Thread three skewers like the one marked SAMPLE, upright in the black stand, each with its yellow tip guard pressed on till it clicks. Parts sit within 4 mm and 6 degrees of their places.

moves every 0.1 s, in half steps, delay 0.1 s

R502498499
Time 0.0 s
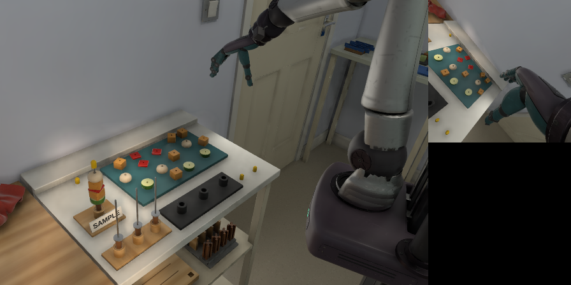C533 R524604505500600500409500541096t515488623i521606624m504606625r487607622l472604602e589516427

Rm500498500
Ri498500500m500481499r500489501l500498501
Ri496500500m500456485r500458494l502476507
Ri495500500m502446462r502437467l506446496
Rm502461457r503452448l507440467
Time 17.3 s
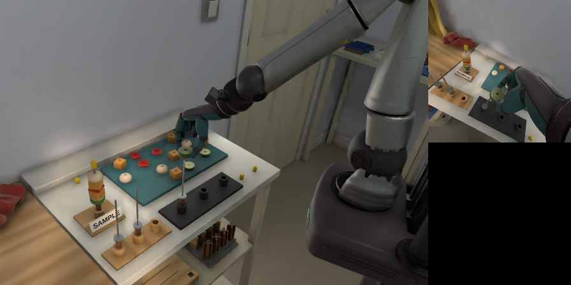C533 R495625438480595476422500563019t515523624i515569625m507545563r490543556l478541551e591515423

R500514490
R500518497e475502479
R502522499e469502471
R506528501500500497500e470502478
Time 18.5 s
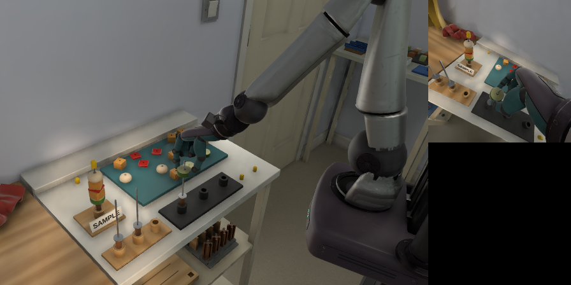C533 R495639435481595477423500564019t515523624i515569625m507545563r490543556l478541551e578518431

R502572499
R502556499
R502538499t500506499i501493499
R502524499t500501500i500499500
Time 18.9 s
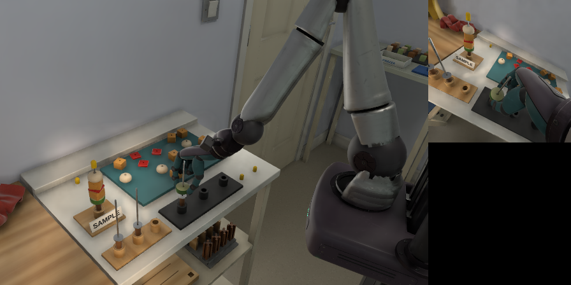C533 R495652435480595476423500564019t515523624i515569625m507545563r490543556l478541551e567526446

R503512500t500498500i500502500
Rt500496500i500504500
R503500500t500494500i500507500m500499503r500499502l500499501
Rm500499506r500497503l501497503
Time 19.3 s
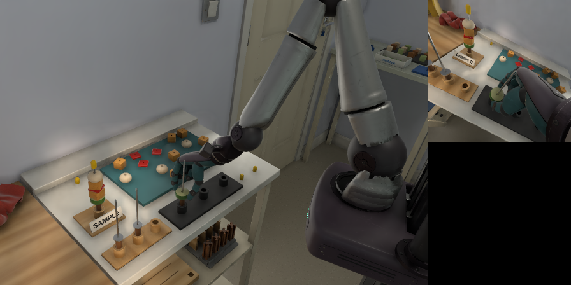C533 R495656435480595477423499564023t515521624i515572626m507545563r490543556l478541551e565529449

Ri500503500m500500506r500498506l501498505
Rm499500506r500499504l500499503
R506500508m499500505l500500502
R514502524r500500502l500500502
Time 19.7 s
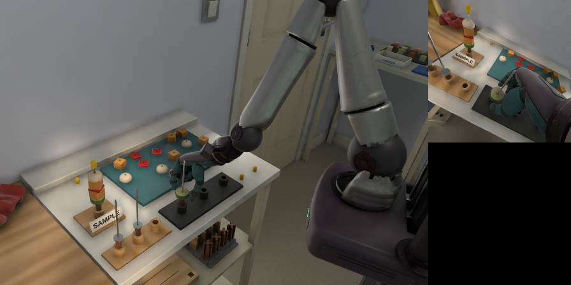C533 R495656435480595477423499564030t515516624i515578626m506544571r490540562l478539556e565529450

R517504547t500501500m500500502
R513504574500502500500r500500502l501500502
R502506596500504500500t500502500i500497500r500500503l501500502
R492508614499506498500t500507499i500492499m500500499r500500501l500500501
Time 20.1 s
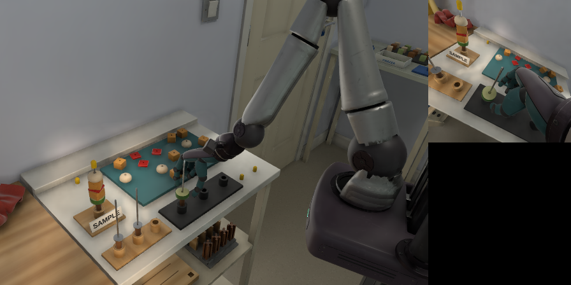C533 R497656442480595477423499564029t515516624i515578626m506544574r490540563l479539558e568530453

R482510625500508500500t500502500i500497500m500500501r500500502l500500501
R473510632500508500500t501508499i501493499m500500499r500500499l500501500
R468510633500508500500t500501500i500498500m500500501r500500501l500500501
R466510630500508500500t500499500i500501500
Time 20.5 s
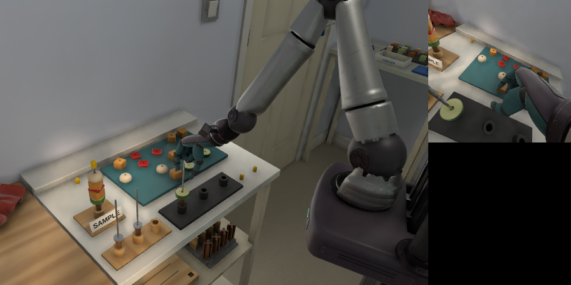C533 R494658462479595477426500567022t515521624i515572625m506543574r490540565l479539559e571534462

R467510622500508500500
R467508609500508500500
R473506588
R479504563
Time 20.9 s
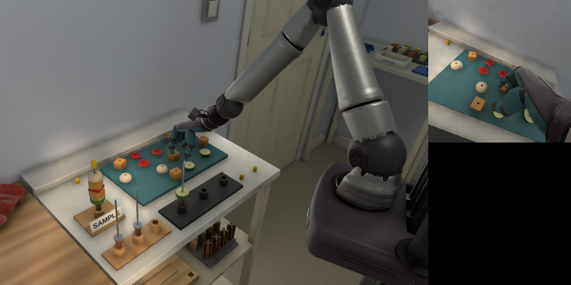C533 R488660484479595477429501570023t515521624i516573625m506543574r490540566l478539560e570539468

R489502537501502502500
R494500518
R499498506
hold
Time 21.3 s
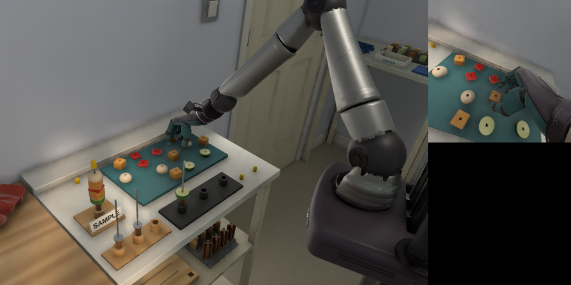C533 R485661493478595478430501571023t515521624i516573625m506543574r490540566l478539560e569542471

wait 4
R500500497
hold
hold
hold
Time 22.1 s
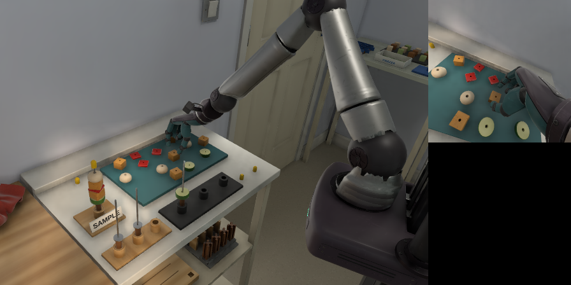C533 R484661493478595478430500571023t515521624i516573625m506543574r490540566l478539560e569543471

R502506499
R503516500500498500500
R503528500
R504532502500496500500t500504500i500496500
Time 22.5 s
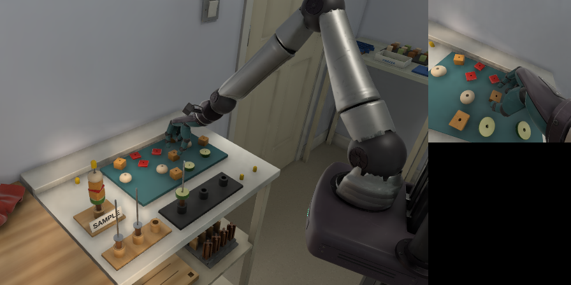C533 R485663493478595478430500571023t515521624i516573625m506543574r490540566l478539560e569543472

R503530500
R502522499t500504500i500495500
Rt500503500i500495500
R502504499t499503500i499495500
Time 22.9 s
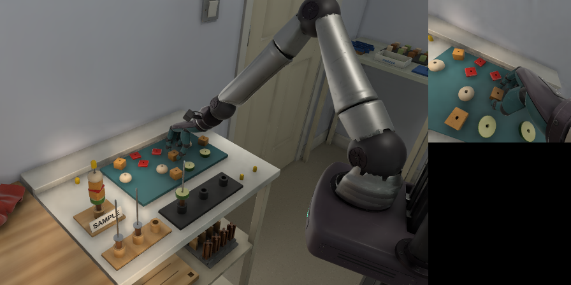C533 R485668493479595478428500570016t515525624i516568625m506543574r490540566l478539560e569548476

Rt500503500i500495500
Rt500501500i500498499
Rt501505499i501494498m500500498r500500499l501501499
Rt501509498i501490497m500500497r500500497l501500497
R502492499t500510497i501490497m500500497l501500497
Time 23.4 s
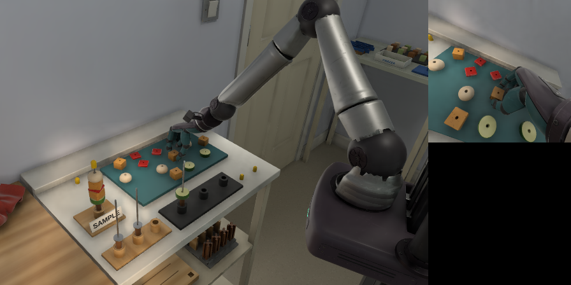C533 R485668493479595478428500570014t515526624i515566625m506544574r490540566l479539560e568548476

R502484499t500511497i501489497m500500497r500500497
R502472499m500500497r500500497l501500497
R503462495m500500497r500500497
R507448477500502500500m500500497r500500497l500500498
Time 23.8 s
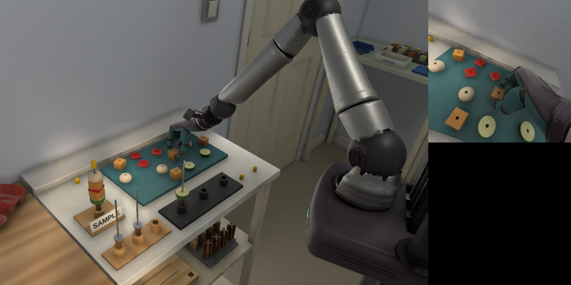C533 R485666493479595478429500570013t515527624i515565625m506544570r490540562l479539556e569547475

R511436456m500500497r500500497l500500498
R515426429500502500500
R518422411500502500500m500500497r500501498l500501498
R521420398500504500500
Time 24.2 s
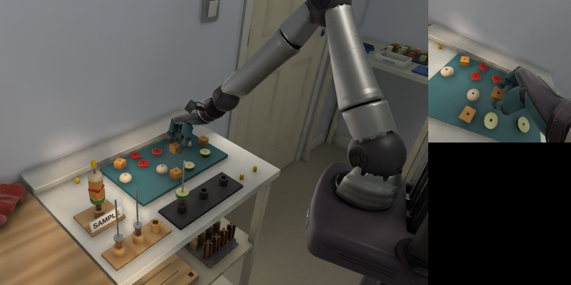C533 R486654485478595478429500571013t515527624i515565625m506544566r491540558l479539553e571534462

R523420392500504500500
R525420388500504500500m500501498r499501499l500501499
R525424390500504500500
R521438411
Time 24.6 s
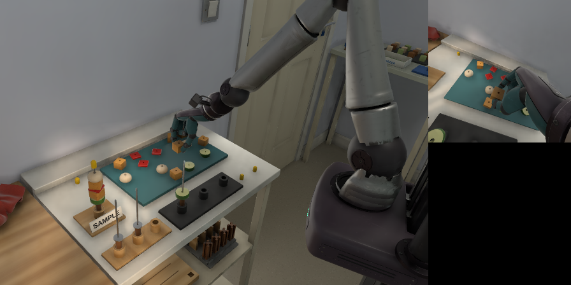C533 R490642469477595479431500572013t515527624i515565625m506544564r490541557l479540552e573524445

R516456436499502498500r500502499l500501500
R512468454499502498500
R510472461
R510474461
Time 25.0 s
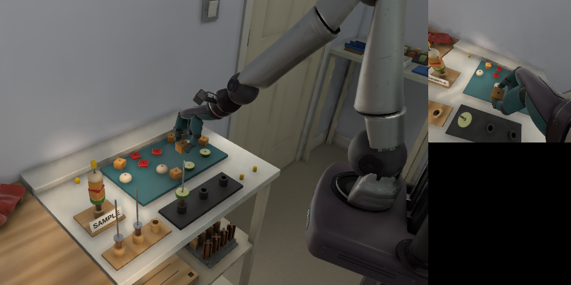C533 R492634456477595479432500574013t515527624i515565625m506545562r490543556l478542551e577518426

R510474461500502500500
R510476461
R510476461
R510476464
